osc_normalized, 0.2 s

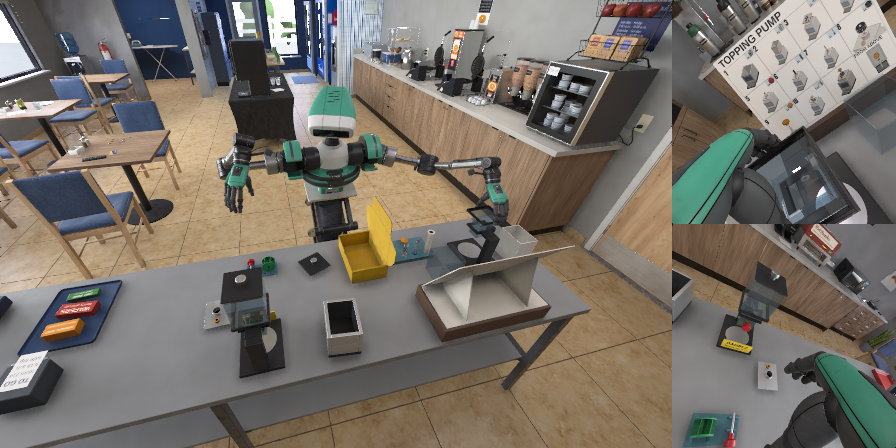R 427 -424 373, 0 0 -100, 91 -42 0, 96, tips 15 -12 123, 21 106 124, 4 106 125, -13 107 122, -28 104 102. L 568 573 239, -2 -4 -100, -100 0 2, 96, tips 16 17 121, 21 -109 122, 4 -108 125, -12 -108 121, -28 -103 103. Base. Camera 1382 -292 963, -77 18 -61, 23 97 -1

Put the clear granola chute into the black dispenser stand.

[0.000, 0.000, 0.000, 0.000, 0.000, 0.000, -1.00, 0.000, 0.000, 0.000, 0.000, 0.000, 0.000, 0.000, 0.000, 0.000, 0.000, 0.000, 0.000, 0.000, 0.000, 0.000, 0.001, -0.007, -0.091, 0.000, 0.000, 0.000, -0.98, 0.000, 0.000, 0.000, 0.000, 0.000, 0.000, 0.000, 0.000, 0.000, 0.000, 0.000, 0.000, 0.000, 0.000, 0.000, 0.000, 0.000, 0.000]
